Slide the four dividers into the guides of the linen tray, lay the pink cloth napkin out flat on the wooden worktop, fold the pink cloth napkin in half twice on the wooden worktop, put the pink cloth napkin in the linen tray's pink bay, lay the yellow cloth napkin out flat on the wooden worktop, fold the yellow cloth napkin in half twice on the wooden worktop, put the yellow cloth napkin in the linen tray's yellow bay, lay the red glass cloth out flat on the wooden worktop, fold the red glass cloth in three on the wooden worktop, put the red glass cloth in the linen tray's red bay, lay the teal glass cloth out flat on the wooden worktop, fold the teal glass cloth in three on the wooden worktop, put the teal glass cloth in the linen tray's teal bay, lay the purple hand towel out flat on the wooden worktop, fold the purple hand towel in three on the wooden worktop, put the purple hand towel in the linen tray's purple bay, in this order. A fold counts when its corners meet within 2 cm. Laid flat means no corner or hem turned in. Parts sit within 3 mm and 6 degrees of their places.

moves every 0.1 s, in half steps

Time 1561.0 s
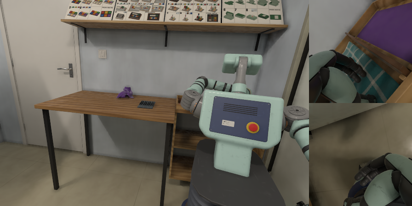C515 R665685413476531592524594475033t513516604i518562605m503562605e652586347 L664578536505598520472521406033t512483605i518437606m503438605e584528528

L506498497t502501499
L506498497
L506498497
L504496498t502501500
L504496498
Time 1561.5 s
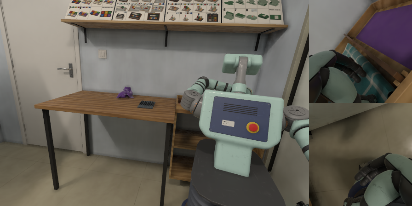C515 R665685413476531592524594475033t513516604i518562605m503562605e652586347 L666578536505598520472521406033t513484604i518437606m503438605e586529528

L502498498t501501501
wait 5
L498496498
hold
L498494498
L498490500t500501501
L498486500
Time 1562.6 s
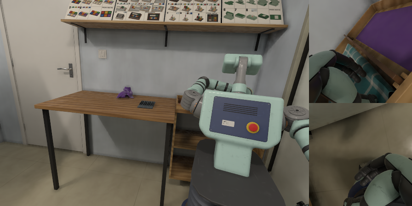C515 R665685413476531592524594475033t513516604i518562605m503562605e652586347 L667577536505598520472521406034t513484605i518437606m503438605e586528527

Lt499500500
hold
hold
L490486501
L482476504
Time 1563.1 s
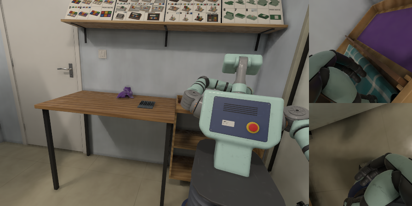C515 R665685413476531592524594475033t513516604i518562605m503562605e652586347 L667576536505598520472521406034t513484605i518437606m503438605e585527528

L477472507498502500500
L475470507496504500500
L471466508496504502500
L469466508496502502500
L467468508498504500500
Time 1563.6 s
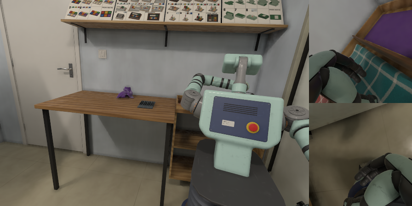C515 R665685413476531592524594475033t513516604i518562605m503562605e652586347 L659568538505598517469518407034t512484605i518437606m503438605e577523530

L463470510498504500500
L461472511498504502500
L461472509498504502500
L463472509498504500500
L463472510498506500500
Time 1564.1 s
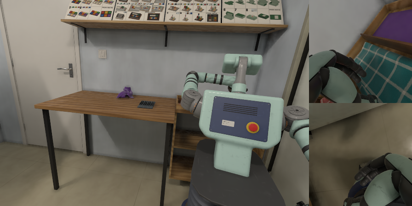C515 R665685413476531592524594475033t513516604i518562605m503562605e652586347 L649560541505599516465517408034t512484605i518437606m503438605e566520532

L465472510498506500500
L469474508498504502500
L472478505498502502500
L476482505498502500500
L486488502
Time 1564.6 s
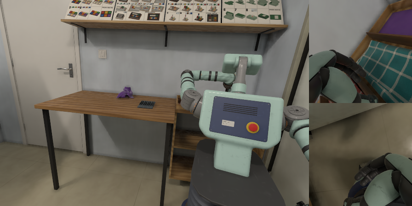C515 R665685413476531592524594475033t513516604i518562605m503562605e652586347 L642555543505599514462515409034t512484605i518437606m503438605e556519533

hold
L498498498
hold
L500498496t500501500i500499500m500498501
L503500488500496500500
L504502479500494500500t500502500i500498500m500498500
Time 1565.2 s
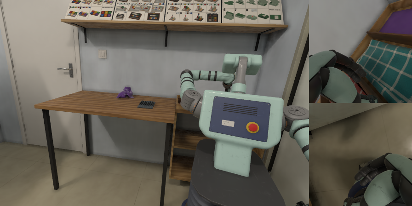C515 R665685413476531592524594475033t513516604i518562605m503562605e652586347 L641555543505599513462514408035t512485605i518437606m503436606e557518533

L505502473498490500500t500504500i500496500m500496500
L506504467498486500500t500501500i500498500m500499500
L510506463498484500500t500506500i500494500m500494500
L511506460498484500500t500502500i500498500m500498500
L509506461498484502500t500507500i500494500m500494500
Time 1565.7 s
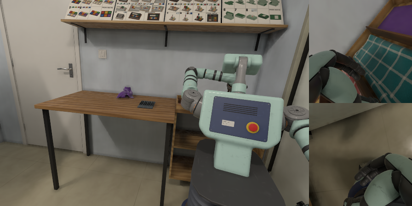C515 R665685413476531592524594475033t513516604i518562605m503562605e652586347 L643557535504599512473513405044t512489605i518432606m503432606e565512529

L509506461496484502500t500502500i500498500m500498500
L508508465496486500500t500507500i500494500m500493500
L504512469498488500500i499495500
L501516472498494500500
L499522476
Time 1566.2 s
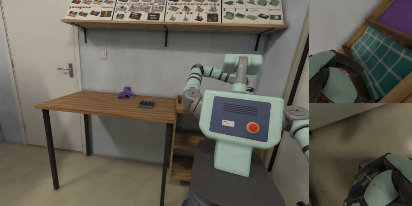C515 R665685413476531592524594475033t513516604i518562605m503562605e652586347 L646561525501599510486510402059t512497605i518425606m503424606e573507524

L500524480
L498526482498500500500
L498524484
L498522486e509518507
L497520490
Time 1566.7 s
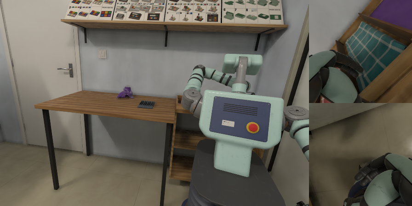C515 R665685413476531592524594475033t513516604i518562605m503562605e652586347 L646569520501600509486509401060t512497605i517424606m503424606e576509524

L497520494
L497516494
L497516494
L498514496
L498510496
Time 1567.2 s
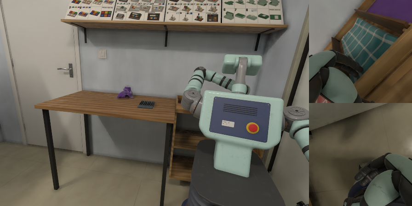C515 R665685413476531592524594475033t513516604i518562605m503562605e652586347 L646574519501600509486509401060t512497605i517424606m503424606e578512525

hold
hold
hold
L498498500
L498502500
L498506500
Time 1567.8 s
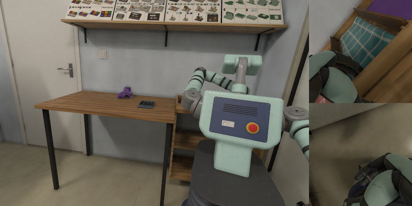C515 R665685413476531592524594475033t513516604i518562605m503562605e652586347 L646575519501600509486509401060t512497605i517424606m503424606e578512525

L498508498
L498506498
L500506498
L500506500
L500506500
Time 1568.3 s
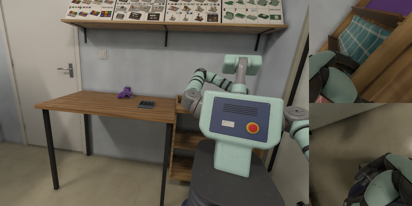C515 R665685413476531592524594475033t513516604i518562605m503562605e652586347 L646578519501600509486509401060t512497605i517424606m503424606e579514525

hold
L498500498
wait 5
L498498498
hold
L498498500
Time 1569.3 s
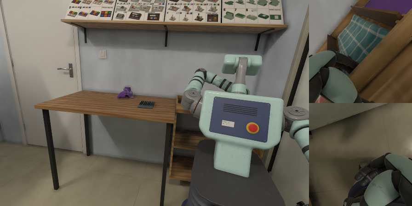C515 R665685413476531592524594475033t513516604i518562605m503562605e652586347 L646579519501600509486509401060t512497605i517424606m503424606e580514525

L498500500
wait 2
L498498498
hold
L498498498
L498500498
hold
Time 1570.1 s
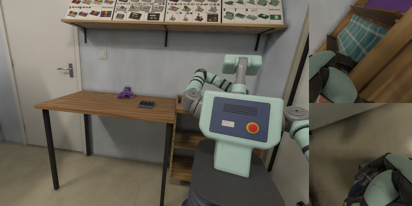C515 R665685413476531592524594475033t513516604i518562605m503562605e652586347 L646580519501600509486509401060t512497605i517424606m503424606e580515525

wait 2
L498498498
L496500500
L492500501
L490498501m500500499
L490498501i501499499
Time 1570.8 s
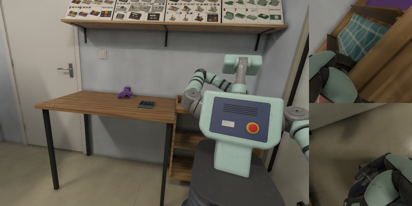C515 R665685413476531592524594475033t513516604i518562605m503562605e652586347 L645580519501600509485509402060t512497605i517424606m504424605e579515526

L490498501
L490498501m500499500
L490498501
L490498503
L490498503
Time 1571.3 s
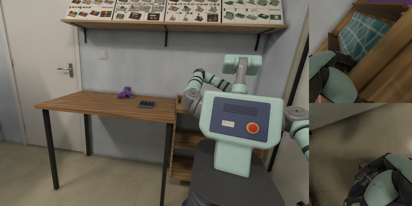C515 R665685413476531592524594475033t513516604i518562605m503562605e652586347 L643580520501600509485509402061t512497605i518423605m504423605e577515526

L492498501m499500501
L492498501i499500501
L490498501m499500501
L488498501
L490498501i500501500
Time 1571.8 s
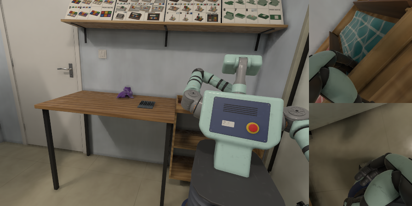C515 R665685413476531592524594475033t513516604i518562605m503562605e652586347 L641580521501600509485510402062t512497605i518423606m503423605e575514527

L492500501
hold
L496498500
hold
hold
L498498498
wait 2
Li499501499
hold
L496496500
Li501499501
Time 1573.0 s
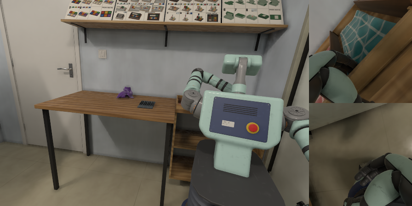C515 R665685413476531592524594475033t513516604i518562605m503562605e652586347 L641580521501600509485509402061t512497605i517425605m503423606e574514527

L498496498i501499501m500501500
L498494498
L498490498
L498488500
L498490500
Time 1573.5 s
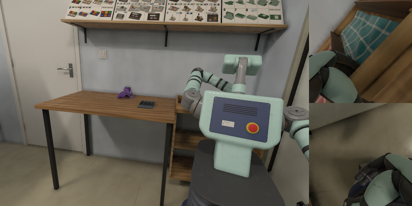C515 R665685413476531592524594475033t513516604i518562605m503562605e652586347 L640579521501600509486509401061t512497605i518424606m503424606e574513527

Lm500499500
hold
hold
L498484498i500499500m500501500
L496470500t501496500i500502500m500502500
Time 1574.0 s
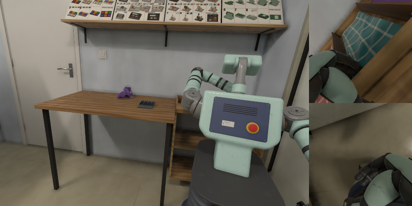C515 R665685413476531592524594475033t513516604i518562605m503562605e652586347 L640576521501600509486509401061t512497605i518423606m503424606e573512527

L498460502t501500500i500501500m500501500
L500454502t500498500i500502500m500501500
L498448502502500500500t500492500i500505500m500504499
L497448504t500498500i500503500m500503500
L493450509502504500500t500497500m500502500
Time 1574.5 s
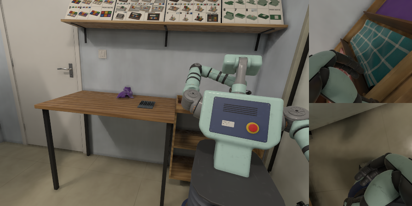C515 R665685413476531592524594475033t513516604i518562605m503562605e652586347 L640565522501600510485510402051t513492605i518428606m503427605e570506524

L490452513502508498500t500500499i500501499m500502500
L486452518502512498500t500499500i500501500m500501500e463506512
L484452520504516500500t500493500i500505500m500503500e459512515
L483454522504516500500t500497500m500505500
L483458522502516500500t500496500i500503500m500502500
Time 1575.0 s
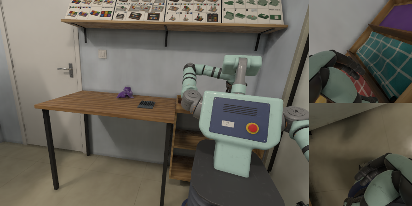C515 R665685413476531592524594475033t513516604i518562605m503562605e652586347 L637552528503599512472512405043t513487605i518432605m503432605e559506526

L482458520502516500500t500499500i500502500m500502500
L484460518502516500500t500496500i500505500m500505500
L486466518502514500500t500497500
L490472513502510500500t500499500i500501500m500501500
L493482507t500494499i500504499m500502499
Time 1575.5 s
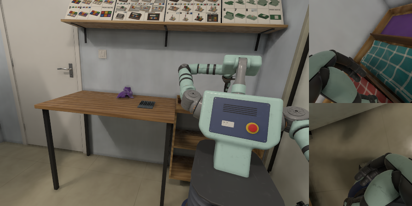C515 R665685413476531592524594475033t513516604i518562605m503562605e652586347 L634543533505599513461514409036t513484605i518436605m503436605e551508528

Lt500499500i500501500m500502500
Lt500495499i500504500
Lt500502500i500499500
Li500499500
hold
L502504500
L504514503502500498500
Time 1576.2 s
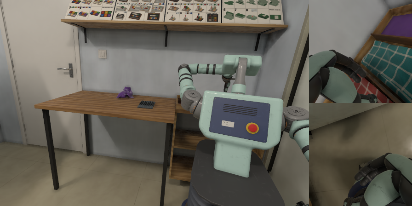C515 R665685413476531592524594475033t513516604i518562605m503562605e652586347 L634543533505599513461514409033t513483604i518438605m503438605e550509528

L507524507504500498500
L509534509506500497500
L511540511506498497500
L511542511506498497500
L511544511508500497500
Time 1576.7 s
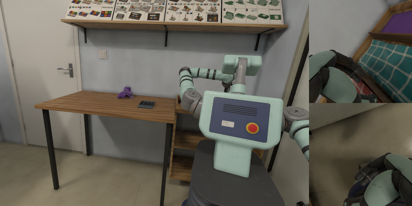C515 R665685413476531592524594475033t513516604i518562605m503562605e652586347 L637553537507598517462519409033t513484604i518438605m503438605e553514531

L511544511507500495500
L511540509
L507536507502498498500
L503532506
L498528504502500500500
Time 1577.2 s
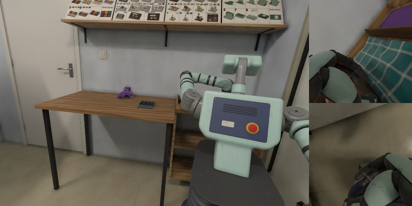C515 R665685413476531592524594475033t513516604i518562605m503562605e652586347 L640565539509597521463523410033t513484604i518438605m503438605e556521534

L498526504
L498526504
L500522502
L500520500
L498516500
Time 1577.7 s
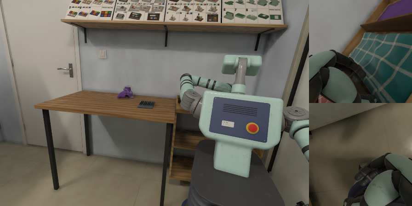C515 R665685413476531592524594475033t513516604i518562605m503562605e652586347 L640572541509597521463523410033t513484604i518438605m503438605e557526535

L498514498
L498514498
L500510498
L500504498
hold
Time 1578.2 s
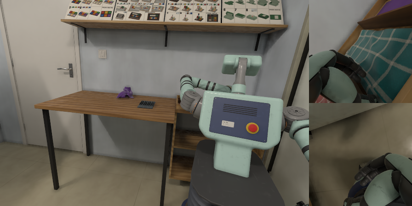C515 R665685413476531592524594475033t513516604i518562605m503562605e652586347 L640576541509597521463523410033t513484604i518438605m503438605e557528536

L498498498
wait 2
L498498498
L498500498t499500500
L498502498
hold
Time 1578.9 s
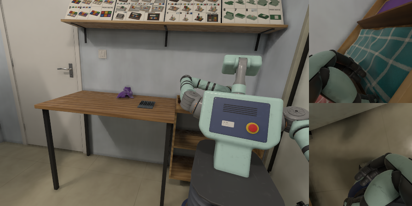C515 R665685413476531592524594475033t513516604i518562605m503562605e652586347 L640577541509597522463523410033t513483604i518438605m503438605e557528536

L498498500
hold
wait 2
L500498498
hold
L500498498
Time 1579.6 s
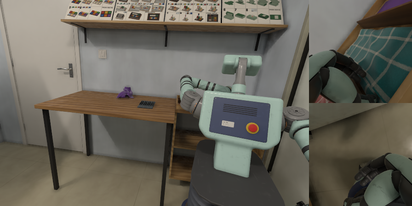C515 R665685413476531592524594475033t513516604i518562605m503562605e652586347 L640577541509597522463523410033t512484604i518438605m503438605e557528536

L500500498
L500500498
L500498498
L500498498
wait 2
L498498498
L498500498
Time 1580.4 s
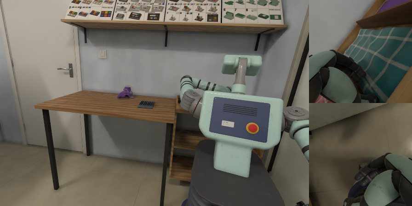C515 R665685413476531592524594475033t513516604i518562605m503562605e652586347 L640578541509597522463523410033t512484604i518438605m503438605e558529536

hold
L500498498t501500500
hold
L502500498
hold
L502498500t501501501
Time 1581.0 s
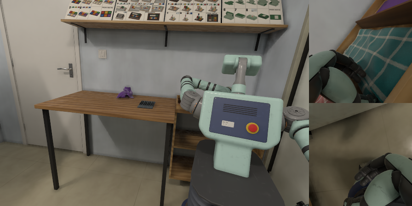C515 R665685413476531592524594475033t513516604i518562605m503562605e652586347 L641578540509597521463523410032t512483604i518438605m503438605e558529536

L502498500
L502498498t502501501
L502498498
L502498498t503501500
L502498498
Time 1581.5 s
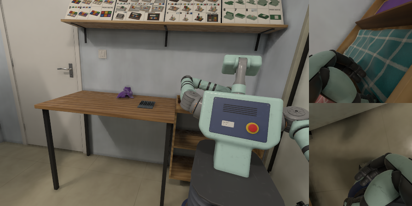C515 R665685413476531592524594475033t513516604i518562605m503562605e652586347 L641578540509597521463523410033t512483605i518438605m503438605e559529536

L502498498
L502498498t503501500
L502498498
L502498498
L502498498t502501500
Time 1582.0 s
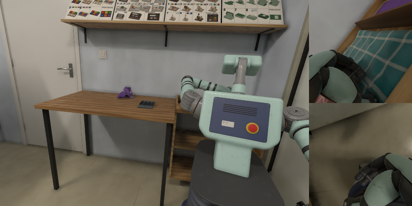C515 R665685413476531592524594475033t513516604i518562605m503562605e652586347 L642578540509597521463523410033t513484605i518438605m503438605e560529536

L502498498
L502498498
L502498498
L502498498t502501500
L502498498
